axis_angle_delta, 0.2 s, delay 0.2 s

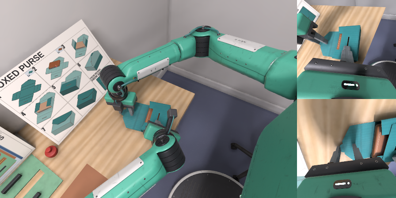R 581 -111 19, -4 -1 -100, -95 -31 4, 39. L 430 -114 51, 50 -56 -66, -86 -28 -42, 0. Base. Camera 275 134 645, 34 -46 -82, -85 -52 -6

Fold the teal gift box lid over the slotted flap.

right position: -0.3 0.0 0.2; rotation: -0.13 0.93 0.35 0.4; gripper: 3.8
left position: 0.2 0.0 -0.1; rotation: 0.73 -0.35 0.59 0.5; gripper: 0.1
base: 0.0 0.0 0.0
